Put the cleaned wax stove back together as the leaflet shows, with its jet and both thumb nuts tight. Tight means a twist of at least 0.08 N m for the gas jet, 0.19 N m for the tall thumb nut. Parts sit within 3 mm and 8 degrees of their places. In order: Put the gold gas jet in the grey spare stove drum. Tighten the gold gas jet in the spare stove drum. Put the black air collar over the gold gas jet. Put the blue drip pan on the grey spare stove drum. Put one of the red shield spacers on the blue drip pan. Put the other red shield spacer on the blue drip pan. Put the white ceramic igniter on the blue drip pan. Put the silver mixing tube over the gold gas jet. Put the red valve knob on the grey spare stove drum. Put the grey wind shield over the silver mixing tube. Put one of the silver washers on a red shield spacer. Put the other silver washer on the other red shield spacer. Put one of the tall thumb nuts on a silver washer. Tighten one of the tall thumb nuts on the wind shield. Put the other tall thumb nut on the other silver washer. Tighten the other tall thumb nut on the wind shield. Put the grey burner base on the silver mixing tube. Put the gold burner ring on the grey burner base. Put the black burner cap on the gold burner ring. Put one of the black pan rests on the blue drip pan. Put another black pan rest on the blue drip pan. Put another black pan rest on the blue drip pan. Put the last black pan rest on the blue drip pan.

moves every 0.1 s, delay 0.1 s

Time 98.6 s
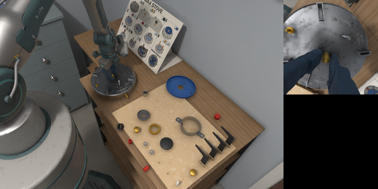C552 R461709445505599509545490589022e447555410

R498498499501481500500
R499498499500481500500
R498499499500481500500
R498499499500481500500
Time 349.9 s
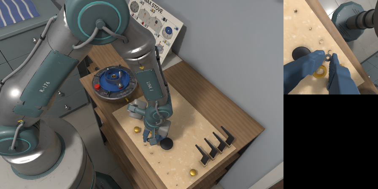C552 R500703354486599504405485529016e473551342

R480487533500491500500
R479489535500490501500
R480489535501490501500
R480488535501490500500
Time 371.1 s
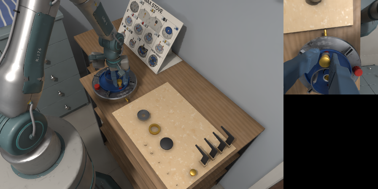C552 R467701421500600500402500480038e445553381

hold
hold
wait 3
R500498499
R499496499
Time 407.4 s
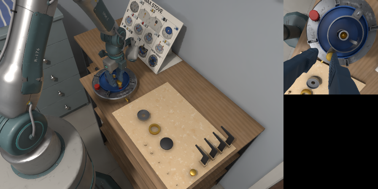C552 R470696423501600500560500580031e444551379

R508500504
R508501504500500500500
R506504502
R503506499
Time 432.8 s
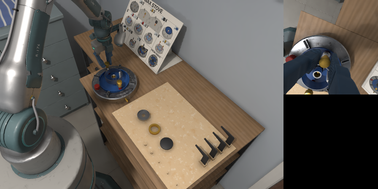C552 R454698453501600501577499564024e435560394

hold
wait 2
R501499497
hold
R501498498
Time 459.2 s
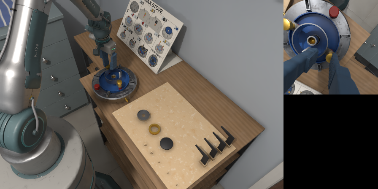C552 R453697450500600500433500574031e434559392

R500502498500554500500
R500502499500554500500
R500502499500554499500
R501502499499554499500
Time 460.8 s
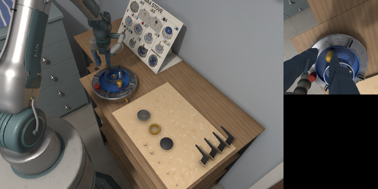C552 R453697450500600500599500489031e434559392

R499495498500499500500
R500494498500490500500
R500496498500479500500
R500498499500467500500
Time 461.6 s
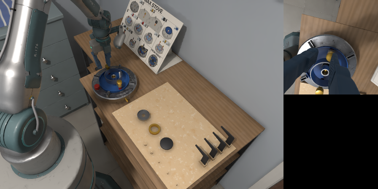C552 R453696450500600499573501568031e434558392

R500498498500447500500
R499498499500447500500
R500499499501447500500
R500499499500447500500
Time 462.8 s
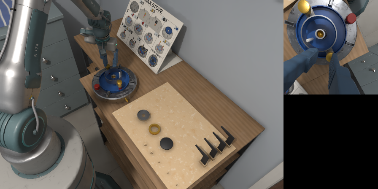C552 R453696449500600500400500499031e434558392

R500498498500447500500
R501498499500448500500
R501498499500448500500
R500498499500447500500
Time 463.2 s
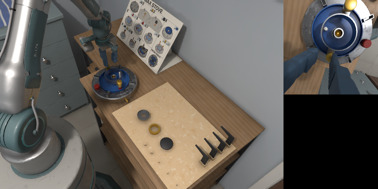C552 R453696449500600500430500429031e434558391

R500499499500447500500
R500499499500447500500
R500499498500447500500
R500498498500447500500
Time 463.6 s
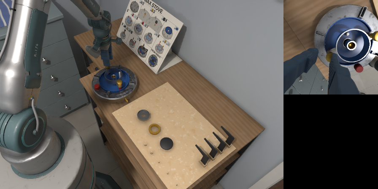C552 R453696449500600500503500400031e434558391

R500498498500448500500
R500499499500449500500
R500499499500452500500
R500499499500462500500
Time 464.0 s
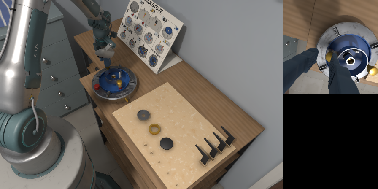C552 R453696449500600500571500429031e434558392

R500499499500473500500
R500499498500485500500
hold
hold
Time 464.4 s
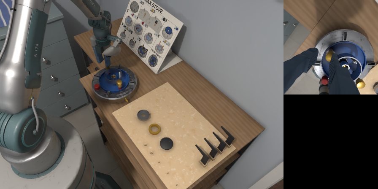C552 R453696449500600500587500450031e434558392

hold
R499503499
R499506499500502500500
R500505499500510500500
R500503500500521500500
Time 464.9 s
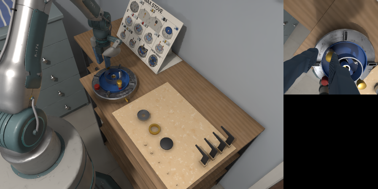C552 R453697449500600500585500447031e434559392

R500503499500534500500
R500503499500544500500
R501503499500550500500
R501503499500553500500
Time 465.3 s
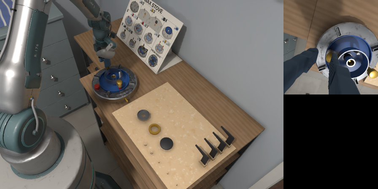C552 R453697449500600499546499411031e434559393

R501503499500554500500
R501503499500554500500
R500503499501553500500
R500503499501553499500
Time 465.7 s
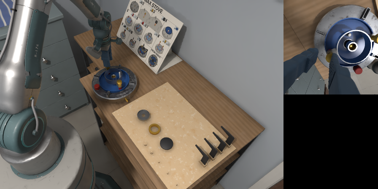C552 R453697450500600499469499405031e434559393

R500503499500554499500
R501503499500554500500
R500503499501554500500
R500503499501554499500
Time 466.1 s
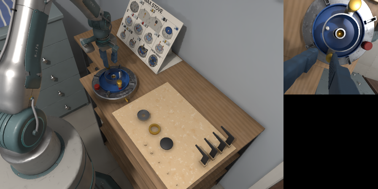C552 R453697450500600499410499455031e434559393

R500503499500554499500
R500503499500553500500
R500503499500553500500
R500503499500554500500
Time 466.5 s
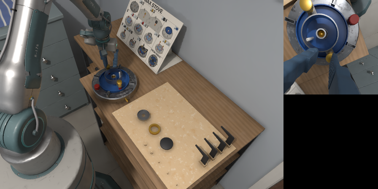C552 R453697449500600499405500533031e434559393

R500502499500554499500
R500502499500554499500
R500503499500554499500
R500503499500554500500
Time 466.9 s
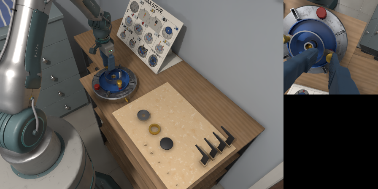C552 R453697449500600499458501591031e434559393

R500503499500553500500
R500503499500553499500
R500503499500554499500
R500502498500554500500
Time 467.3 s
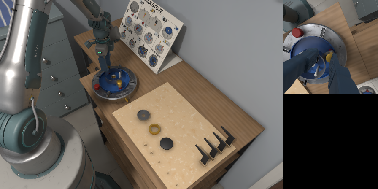C552 R453697450500600500535500594031e434559393

R500502498500554500500
R500502498500553500500
R500502498500552500500
R500502498500549500500
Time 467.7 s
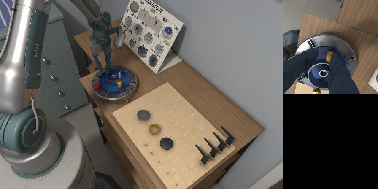C552 R453697450500600500591500541031e434559392

R500503498500539500500
R500503498499528500500
R499503498499515500500
R499503498500505500500
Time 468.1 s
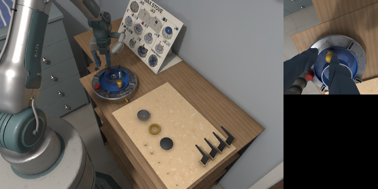C552 R453697450500600499600500491031e434559393

hold
hold
R499499498
R499495498500499501500
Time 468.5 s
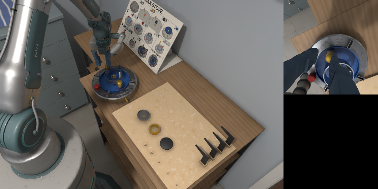C552 R453697450500600500599500489031e434559392

R500494498500492501500
R500496498500482500500
R500498498500470500500
R500498499500462500500
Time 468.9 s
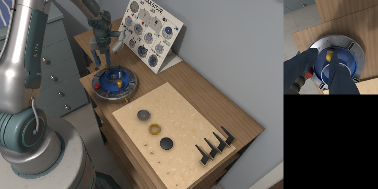C552 R453696449500600499599500516031e434558392

R501498499500457500500
R500499498500454500500
R500499498501453501500
R500499499501454501500
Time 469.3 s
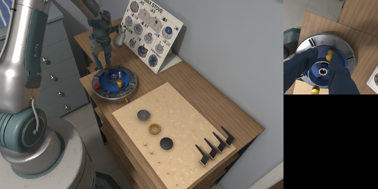C552 R453696449500600499567501574031e434558392

R500498499500454500500
R500499499500454500500
R500499499500455500500
R500499498501458500500
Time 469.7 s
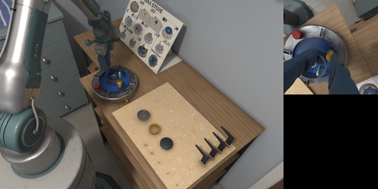C552 R453696449500600499505501600031e434558392

R500498498501466500500
R500499499500476500500
R500504499500488500500
R499507499500498500500
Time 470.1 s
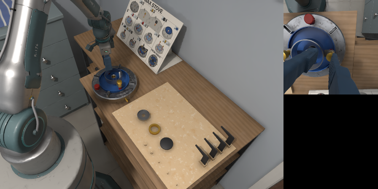C552 R453697450500600500468500595031e434558392

R499505499500510500500
R500504499500522500500
R500504499500535500500
R500504499500545500500
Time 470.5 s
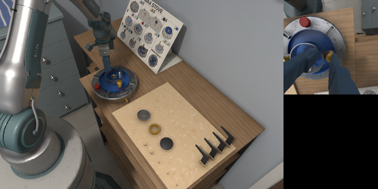C552 R453697449500600500497500600031e434559393

R499504499500550500500
R499504499500549500500
R500504499500541500500
R500504499500530500500
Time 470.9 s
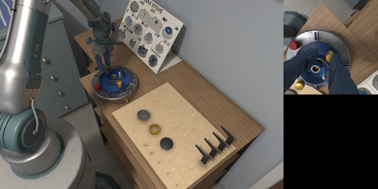C552 R453697450500600500560500580031e434559393

R500504498500516500500
R500504498
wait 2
R500498498
R500494498
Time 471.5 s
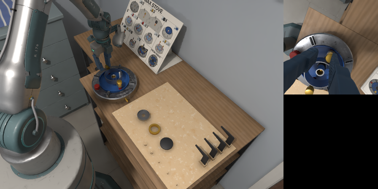C552 R453697450500600500570500571031e434559392

R502493501500501500500
R502496504
R503499506
R503501507
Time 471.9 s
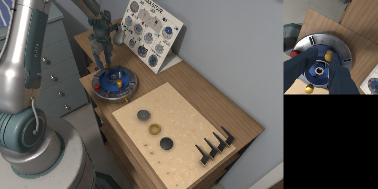C552 R454696451500600500571500571031e434559393

R502503505
R500506502
R500507499
R500508498
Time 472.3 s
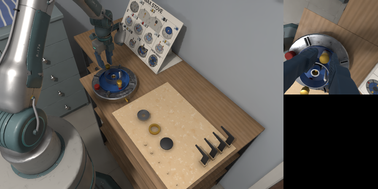C552 R454698453500600500571500570031e435561395

R500507499
R499505499
hold
hold
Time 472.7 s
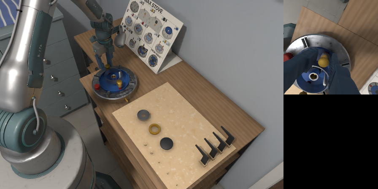C552 R454701453500600500571500570031e435563396

hold
R500499498
R500499498500500500496
R499499498
hold
R500499498500500500506
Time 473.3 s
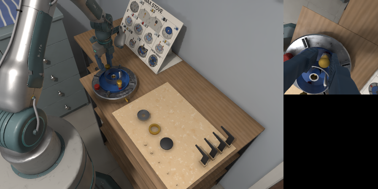C552 R454702453500600500571500570026e435563396

R500499498500500500495
hold
R500498499500500500490
R500498499500500500490
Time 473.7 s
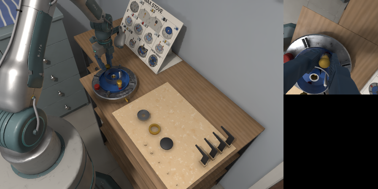C552 R454702453500600500571500570024e435563396

R500498499500500500490
hold
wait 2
R501498499500503501500
R501499499500505501500
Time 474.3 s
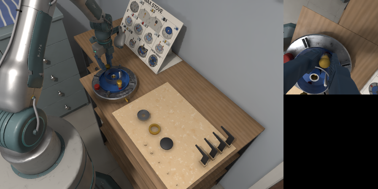C552 R454702453500600500571500570024e435563396

R501498498500507500500
R502498498500508500500
R502498499500509500500
R502498499500508500500
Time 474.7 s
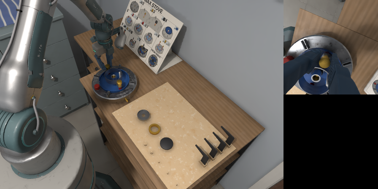C552 R454702453500600500578500562024e436563396

R502498498500507500500
R502499498500506500500
R501499499500504500500
hold
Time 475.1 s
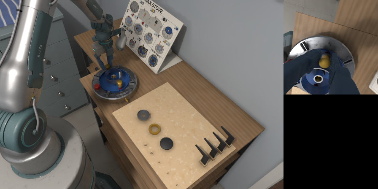C552 R455702453500600500584500555024e436563396

R501499499
hold
hold
R501498499500503500500
R501498498500505500500
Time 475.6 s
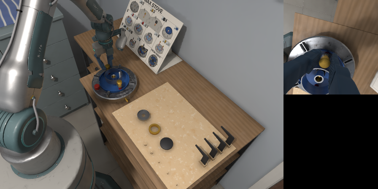C552 R455702453500600500585500553024e436563396

R502498498500507500500
R502498498500508500500
R502498498500508500500
R502498498500508500500
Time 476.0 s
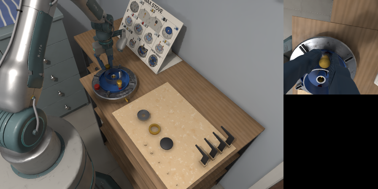C552 R455702452500600500590500544024e436563396

R502498498500508500500
R502498498500507500500
hold
hold
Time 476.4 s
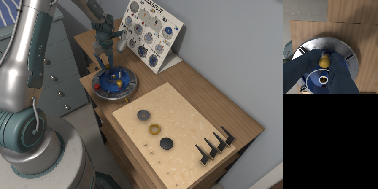C552 R455702452500600500593500536024e436563396

R501498498500503500500
R501498498500505500500
R502498498500506500500
R502498498500507500500
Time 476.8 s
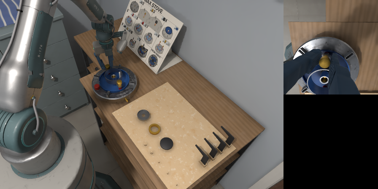C552 R455702452500600500595500530024e436563395

R502498498500508500500
R502498498500507500500
R501498498500507500500
R501498498500506500500
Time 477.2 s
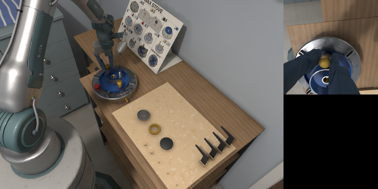C552 R456702452500600500598500520024e436563395

R501498498500504500500
hold
hold
R501498498500500500514
R501498498500500500507
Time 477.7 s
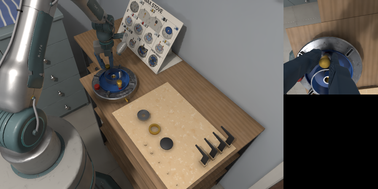C552 R456702452500600500599500517024e436562395

hold
hold
hold
hold
